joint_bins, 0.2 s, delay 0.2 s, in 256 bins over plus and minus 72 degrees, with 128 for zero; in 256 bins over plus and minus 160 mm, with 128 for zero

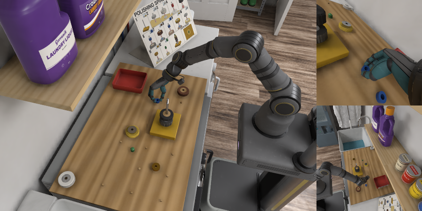R joints 8 40 -12 94 68 43 -80, 561 -37 26, -9 26 -96, 95 33 0, 15, tips 13 25 104, 20 52 105, 5 52 105. Torso joints 540. Base. Camera 400 723 902, 13 -63 -76, -97 -23 3

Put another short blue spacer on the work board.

128 127 128 130 129 126 129 54 128 125 128 128 131 128 128 130 128 128 128 128 128
